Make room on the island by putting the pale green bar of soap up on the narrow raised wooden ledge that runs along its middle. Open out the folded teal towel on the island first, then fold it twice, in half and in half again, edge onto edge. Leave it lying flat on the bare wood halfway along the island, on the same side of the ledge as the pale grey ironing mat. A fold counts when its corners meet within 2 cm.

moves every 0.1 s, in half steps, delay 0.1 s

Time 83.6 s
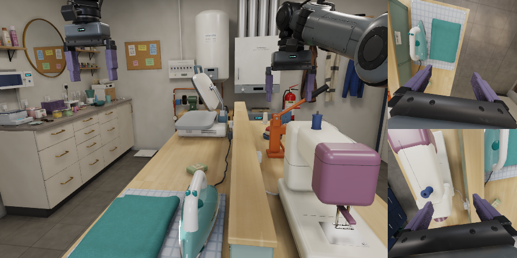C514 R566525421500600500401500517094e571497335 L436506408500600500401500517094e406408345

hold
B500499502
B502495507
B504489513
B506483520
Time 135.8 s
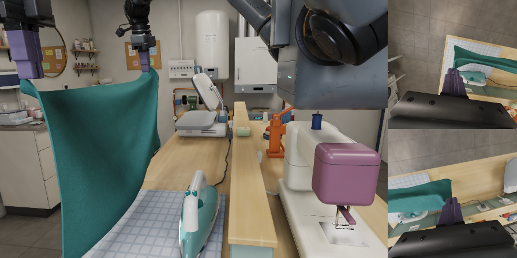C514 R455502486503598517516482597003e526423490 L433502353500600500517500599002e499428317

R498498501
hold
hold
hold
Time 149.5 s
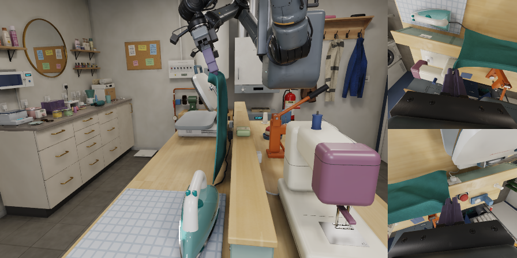C514 R531511591530594515514480597003e567420623 L517503452531593481519513597002e547418414

hold
hold
R514504498500500496500 L519502494498500496500
R529508497500500494500 L539506490498500494500
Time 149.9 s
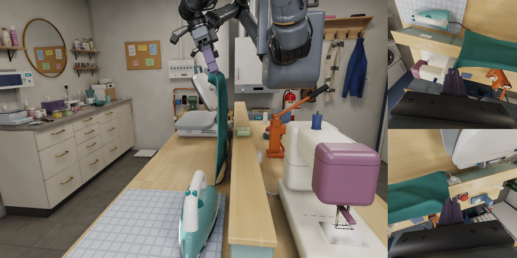C514 R531511591530594515514480597003e567420624 L517503452531593481519513597002e547418413

R533514495500498494500 L544514491498500494500
R526520496500500494500 L534522493498500494500
R506532500 L506532498499500498500e489510494
R486542503501500502500e478514500 L477542503500500504500
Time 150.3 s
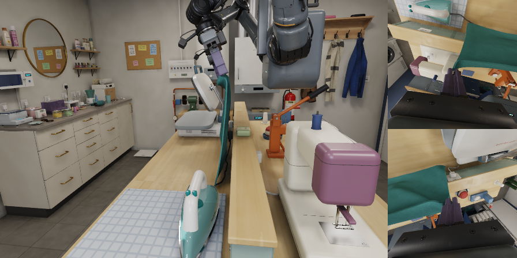C514 R537514590534593515513479597003e567422626 L525506450535592480520514597002e548421409

R478546505502498504500e473514498 L463548504500500506500
R476546504502498506500e469516498 L459548506500500506500
R470546506502498506500e467516494 L455548507501500508500
R467546505504498505500 L451548507501500508500
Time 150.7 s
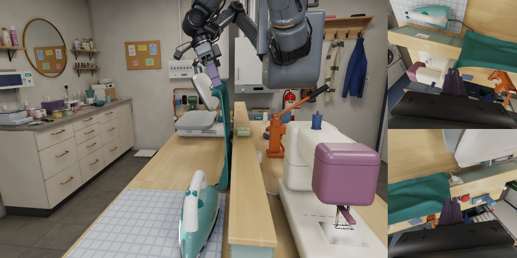C514 R533524591533593516513479597003e561425626 L518516451532593480519514597002e541423411

R466546505507498506500 L447546507501500508500
R464546506507498506500 L443546508502500510500e456528509
R462548507507498506500 L443548508500502511500e452538504
R460548508506498508500 L443550508500502511500e454534510
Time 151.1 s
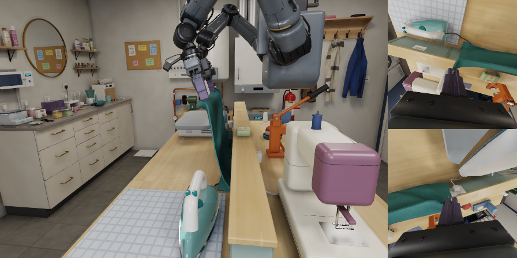C514 R525534592529594520513476596003e552430623 L507527453527595481519514597002e531428413

R457550507506498508500 L441552509502500510500e457526517
R455552507507498508500 L439554510502500510500e456536514
R449556508507498508500e453548487 L437558509500500511500e454546510
R447558509507498508500e453556491 L435562509500500511500e456546514
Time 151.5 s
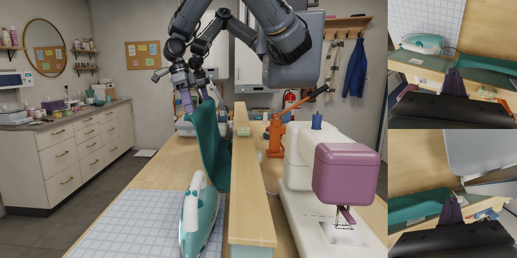C514 R516546594524594524513472595003e543435618 L494539456520596482518514597002e521436416

R446560511507498508500 L433562510503502512500e457552511
R444560510507498508500 L433562510503502512500e460554512
R444560510507498508500e460556482 L433562510501500513500e461560511
R444560510507496508500e464562487 L433562510501500513500e463558515
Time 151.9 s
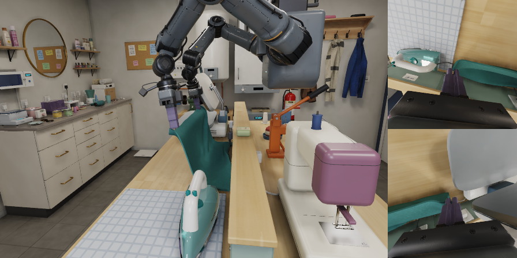C514 R504559596519594530514468594003e533447615 L480553458513598484518514597002e512447420

R445560509507496508500 L435562509501502513500e469560513
R444560510506498510500e469556478 L435562509501502513500e470560517
R444558510506498510500e474562485 L437566509503500512500e473564513
R446558511506498508500 L437566511503500512500e475562519
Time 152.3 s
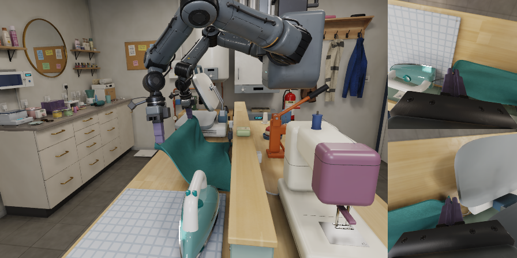C514 R491572598513593535514464592003e525460611 L466567460505599484518515597003e504461423

R445560509506498508500e477558475 L439568510501502513500e480566519
R444558510506498508500e482568482 L439568510501502513500
R445558509504498509500e485568480 L441568509501500513500
R448560510504498509500e489570483 L439566510501500513500
